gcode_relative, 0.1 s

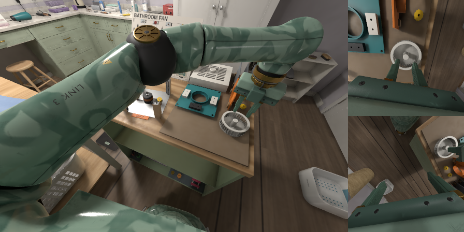R 418 -359 1114, 0 0 -100, 50 87 0, 110. L 506 -148 960, 0 0 -100, -35 -94 0, 33. Base. Head 14 51. Camera 185 18 1264, 61 16 -78, 25 -97 0

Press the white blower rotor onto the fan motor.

T2 G91 G1 X0.6 Y0.3 Z-3.3
